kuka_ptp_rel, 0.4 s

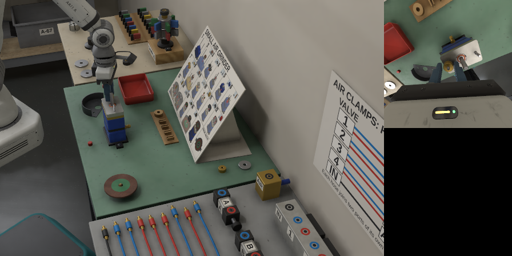R joints 37 12 132 0 35 -165, 357 -223 146, 1 -1 -100, -78 -63 0, 30. Torso joints 544. Base. Camera -528 -1378 1128, 59 52 -62, 67 -74 1

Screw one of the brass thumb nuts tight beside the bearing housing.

GRIP(0.0)
